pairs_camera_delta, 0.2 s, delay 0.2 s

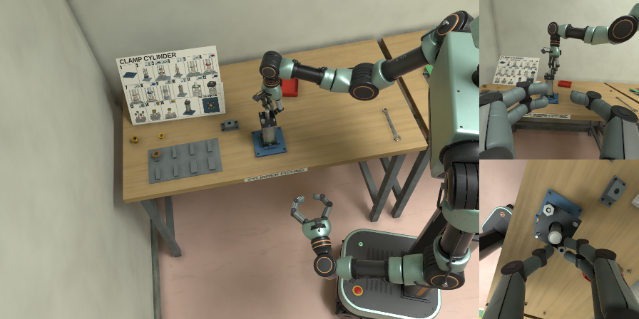R 127 -195 1636, 9 54 84, -63 -62 47, 14, tips 0 -16 146, 12 15 147, -12 15 147. L 222 118 1379, -17 -87 46, 98 -19 2, 29, tips 0 24 129, 12 -23 131, -12 -23 131. Base. Camera 2317, -9 -54 -84

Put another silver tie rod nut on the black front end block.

R: position x=+1 y=-1 z=+1 rotation rx=-2.2 ry=-13.1 rz=-20.4 grip=+1 thumb thumb_x=+0 thumb_y=-1 thumb_z=+0 index index_x=+0 index_y=+0 index_z=+0 middle middle_x=+0 middle_y=+1 middle_z=+0 | L: position x=+0 y=+0 z=+0 grip=-1 thumb thumb_x=+0 thumb_y=+0 thumb_z=+0 index index_x=+0 index_y=+1 index_z=+0 middle middle_x=+0 middle_y=+0 middle_z=+0
